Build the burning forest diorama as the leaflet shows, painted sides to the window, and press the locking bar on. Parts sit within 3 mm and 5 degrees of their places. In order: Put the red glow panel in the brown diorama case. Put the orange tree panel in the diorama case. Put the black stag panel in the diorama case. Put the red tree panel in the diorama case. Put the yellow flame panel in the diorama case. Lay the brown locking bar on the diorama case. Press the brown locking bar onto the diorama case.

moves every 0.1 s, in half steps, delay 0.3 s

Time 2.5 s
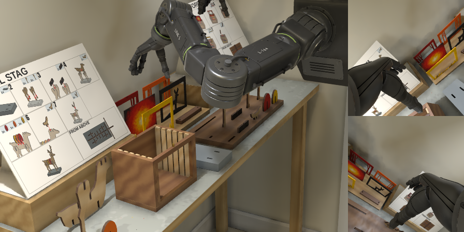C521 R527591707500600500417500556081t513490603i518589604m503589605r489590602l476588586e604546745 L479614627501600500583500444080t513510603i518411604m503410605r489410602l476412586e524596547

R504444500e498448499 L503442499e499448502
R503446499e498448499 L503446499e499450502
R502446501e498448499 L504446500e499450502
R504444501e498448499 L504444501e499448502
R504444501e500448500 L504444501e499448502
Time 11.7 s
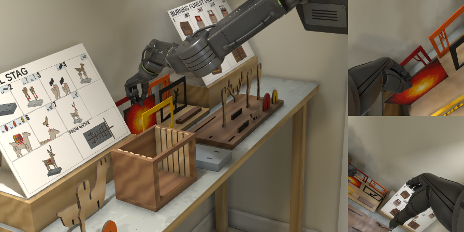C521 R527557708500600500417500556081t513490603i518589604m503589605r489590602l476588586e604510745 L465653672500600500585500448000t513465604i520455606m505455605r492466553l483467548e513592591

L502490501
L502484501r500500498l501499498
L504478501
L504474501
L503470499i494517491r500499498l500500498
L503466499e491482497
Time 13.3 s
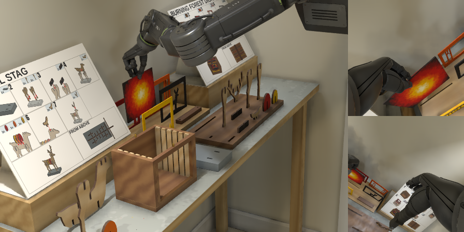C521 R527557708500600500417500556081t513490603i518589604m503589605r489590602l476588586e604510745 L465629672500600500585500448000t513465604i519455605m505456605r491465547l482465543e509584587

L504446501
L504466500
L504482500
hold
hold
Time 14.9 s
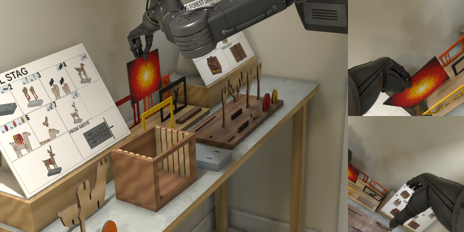C521 R527557707500600500417500556081t513490603i518589604m503589605r489590602l476588586e604510745 L471613662498600501584502445000t513465604i519455605m505456605r491464547l482465543e509575575

L528498412501508503500
L522496410
L513496407
L507496405
L502496401
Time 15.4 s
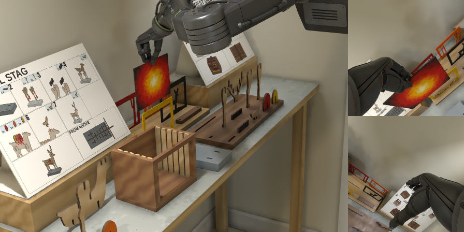C521 R527557707500600500417500556081t513490603i518589604m503589605r489590602l476588586e604510745 L478613646495600503581506441000t513465604i519455605m505456605r491464547l482464543e517568557

L499496399
L495496398t503469482i496519490
L490498398e558434459
L487500402
L484502409
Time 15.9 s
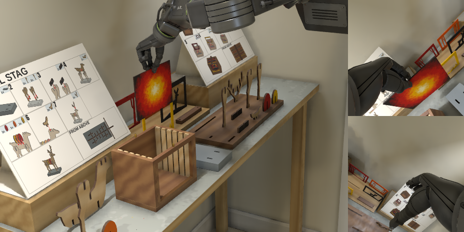C521 R527557707500600500417500556081t513490603i518589604m503589605r489590602l476588586e604510745 L479612627495600504580507440000t513464604i519455605m505456605r491464547l482464543e528553542

L484500417
L485502424
L486506435
L487512444
L488518453
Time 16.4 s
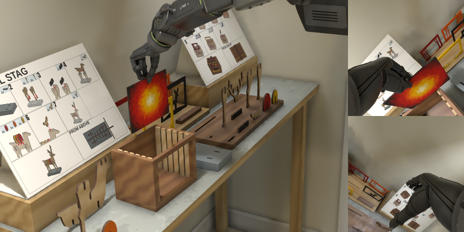C521 R527556707500600500417500556081t513490603i518589604m503589605r489590602l476588586e605511745 L476613607495600504580506440000t513465604i519455605m505456605r491464547l482464543e538541536

L489518462
L494512476
hold
L501500496
hold
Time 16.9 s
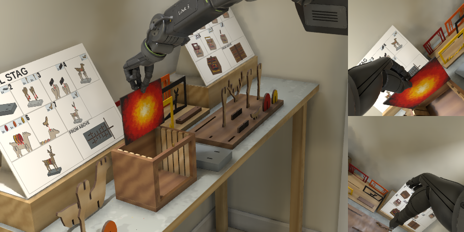C521 R527557707500600500417500556081t513490603i518589604m503589605r489590602l476588586e605511745 L473615596495600504580506440000t513465604i519455605m505455605r491464547l482464543e541536536

hold
hold
L500502500501500503500
L499506502
L499504502500500504500
L501502503501500503500
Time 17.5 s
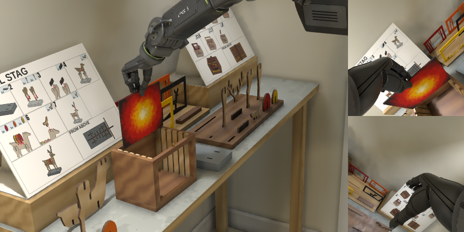C521 R527557707500600500417500556081t513490603i518589604m503589605r489590602l476588586e605511745 L472616594495600503580506440000t513465604i519455605m505455605r491464547l482464543e541536536

hold
hold
hold
L502500501
L502502501
L502504501
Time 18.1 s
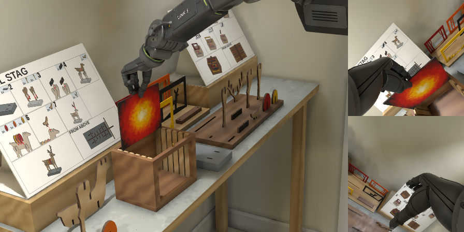C521 R527557707500600500417500556081t513490603i518589604m503589605r489590602l476588586e605511745 L472617594493600504580508440000t513465604i519455605m505455605r491464547l482464543e541537536

L502506501
L502506501t503470482
L502508501
L504508501
L504510501
L504512501
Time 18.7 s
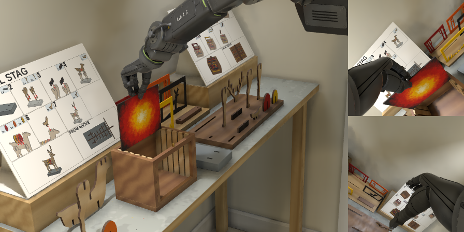C521 R527557707500600500417500556081t513490603i518589604m503589605r489590602l476588586e605511745 L471619594493600504580508440000t513465604i519455605m505455605r491464547l482464543e540538536

L504512501
hold
hold
L504500500
hold
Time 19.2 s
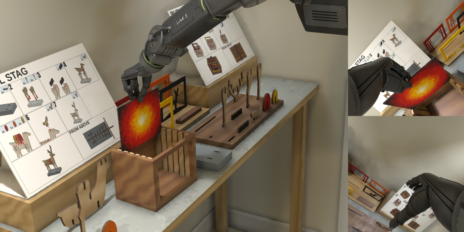C521 R527557707500600500417500556081t513490603i518589604m503589605r489590602l476588586e605511745 L471621594493600504580508440000t513465604i519455605m505455605r491464547l482464543e539539536

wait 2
L504506500
L504512500
L504520500
L504526501
L504532501
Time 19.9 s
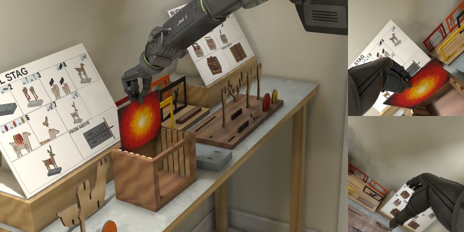C521 R527557707500600500417500556081t513490603i518589604m503589605r489590602l476588586e605511745 L471622594493600504580508440000t513465604i519455605m505455605r491464547l482464543e539540536

L504534501
L503538499
L503540499
L503542499
L502544501t503470483i496520489m499516490
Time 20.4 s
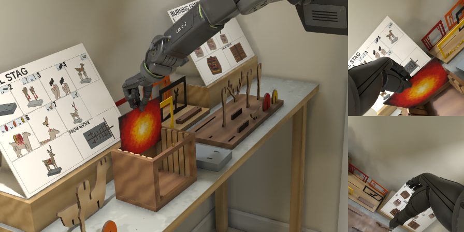C521 R527557707500600500417500556081t513490603i518589604m503589605r489590602l476588586e605511745 L471627594493600504580508440000t513465604i519455605m505455605r491464547l482464543e537543536

L503544499
L503544499
L503542497
L505540498
L504538500
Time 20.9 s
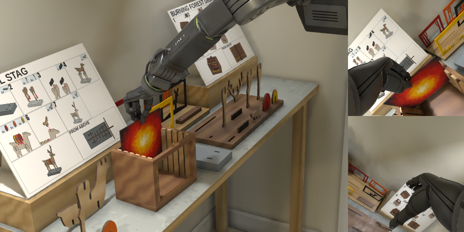C521 R528557708500600500417500556081t513490603i518589604m503589605r489590602l476588586e605511745 L471637594493600505580508440000t513465604i519455605m505456605r491464547l482464543e535549538

L504534500
L502528501
L504522501
L504514501
hold
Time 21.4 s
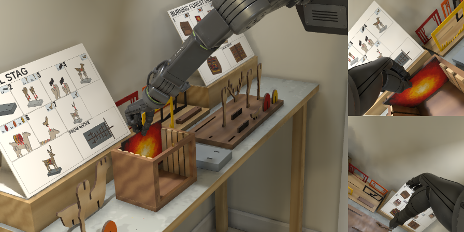C521 R527557708500600500417500556081t513490603i518589604m503589605r489590602l476588586e604511745 L472645594493600504580508440000t513465604i519455605m506456605r491464547l482464543e532553539

hold
hold
hold
hold
hold
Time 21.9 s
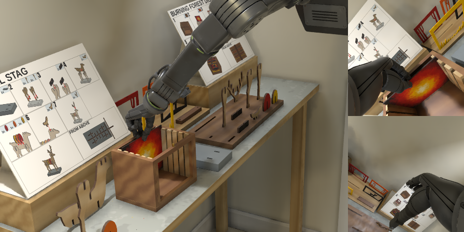C521 R527557707500600500417500556081t513490603i518589604m503589605r489590602l476588586e605511745 L472648594493600504580508440000t513465604i519455605m506456605r491464547l482464543e531555540

L504500500
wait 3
Lt501477489i497515493m499512494
Lt500492497i499505498m500504498
Lt500501500i500499500m501500500
Lm503499500
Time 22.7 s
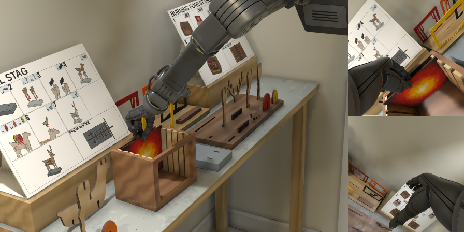C521 R527557707500600500417500556081t513490603i518589604m503589605r489590602l476588586e605511745 L472648594493600504580508440000t513465604i519455605m505456605r491464547l482464543e531555540

Lt500501500i500498500m501498500
Lt500502499m500498499
Li499498499m500498499
Lt500502500
Li500499500m500498500
Li500500501
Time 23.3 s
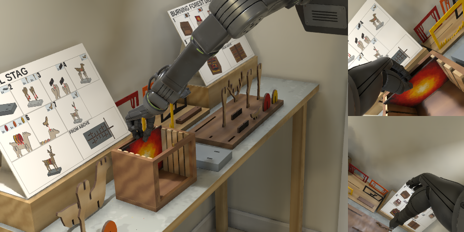C521 R527557707500600500417500556081t513490603i518589604m503589605r489590602l476588586e605511745 L472648594493600504580508440002t513467605i520453606m506453606r491464547l482464543e531555540

hold
Li500501500
Lm501498501
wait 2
L504492501
L505482504m500498501
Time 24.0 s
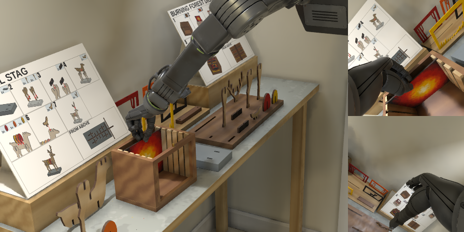C521 R527557707500600500417500556081t513490603i518589604m503589605r489590602l476588586e605511745 L472648594493600504580508440005t513470604i519452606m505452604r491464547l482464543e531555540

L505470504
L506458507r500500501l500500501
L509452516m500501500l500502502
L509448527t500502500i501497500m500499500r500502505l501503503
L511456540r500501503l500501503
L513464552498498499500t500503500m499498500l500500502
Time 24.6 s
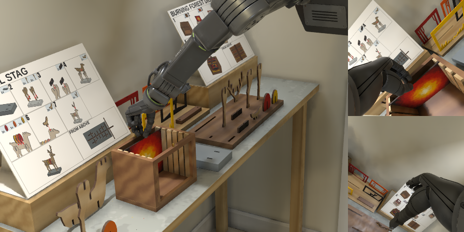C521 R527557708500600500417500556081t513490603i518589604m503589605r489590602l476588586e605511745 L472644595493600504580508440006t513470604i519452605m506450605r491464547l482464543e532553539

L513474564499496497500t500504500i500497500m499497500r500502503l500500501
L512476577499496497500t500503500r500502503l500500501
L514478588499496497500t500504500i500496500m500496500l500500501
L517478600497496497500t500502500m500498500r500500501l500500501
L519480611497494497500t500504500i500496500m500496500r500499502l501501503
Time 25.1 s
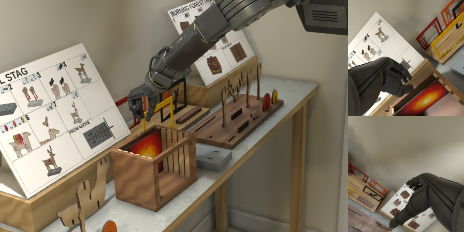C521 R527557707500600500417500556081t513490603i518589604m503589605r489590602l476588586e605511745 L473636603494600504580507441011t512473604i520449605m505448605r492466552l482466547e533551539

L519482622498494495500t500502500i500498500m500498500e444552558
L520484631500494496500t500504500i500497500m500496500l500500501
L520486637497494497500
L520490642497494497500i500498500e436560600
L520492644497494497500l500500501
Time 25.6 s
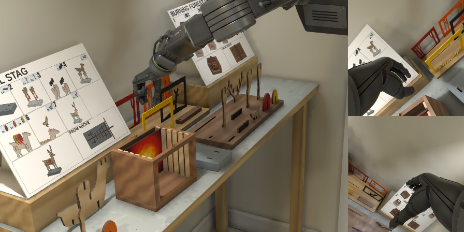C521 R527556707500600500417500556081t513490603i518589604m503589605r489590602l476588586e605510745 L476633623496600502583504444021t512478604i520444605m505444605r492467555l482467550e525560546

L517494640
L513498639
L510500640500498500500e459544628
L510502642
L506504645
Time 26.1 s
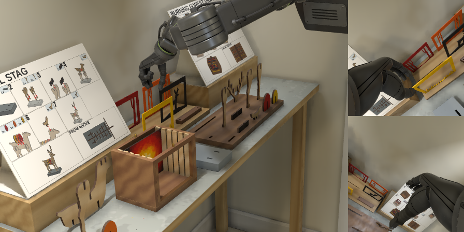C521 R527557708500600500417500556081t513490603i518589604m503589605r489590602l476588586e604510745 L479631651500600500585500447026t512480604i520441605m505441605r492466556l482467550e512572565

L503506644
L500510640
L499512636e507514639
L498514627
L497516618
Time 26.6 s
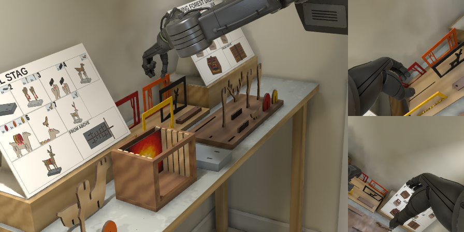C521 R527557708500600500417500556081t513490603i518589604m503589605r489590602l476588586e604510745 L480632680500600499585499448026t512480604i520441605m505441605r492466556l482467550e506580592

L496516605
L496518592
L496520580
L497520567
L498522552
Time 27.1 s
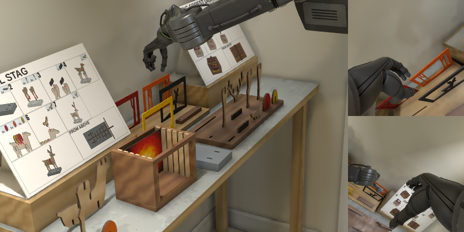C521 R528557708500600500417500556081t513490603i518589604m503589605r489590602l476588586e604510745 L479635706501600499585499448026t512480604i520441605m505441605r492466556l482467550e509582619

L498524540
L498534529
L499540521
L500540513
L500532506
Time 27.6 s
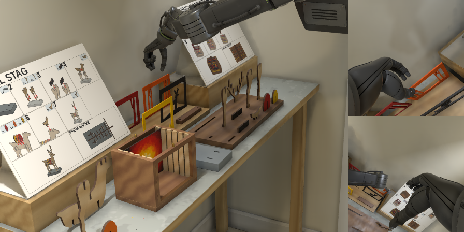C521 R528557708500600500417500556081t513490603i518589604m503589605r489590602l476588586e604510745 L478640720500600499585499448026t512480604i520441605m505441605r492466556l482467550e515583635

L501520503
hold
hold
hold
hold
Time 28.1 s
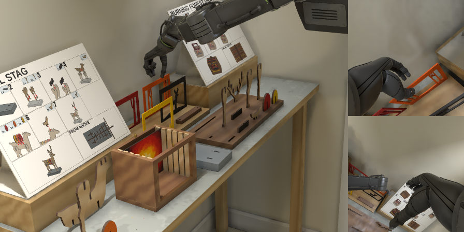C521 R528557708500600500417500556081t513490603i518589604m503589605r489590602l476588586e604510745 L478647724500600500585500448026t512480604i520441605m505441605r492466556l482467550e520585640

hold
hold
L501498496
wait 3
L500506496
L498516493
L498522493
L500522496
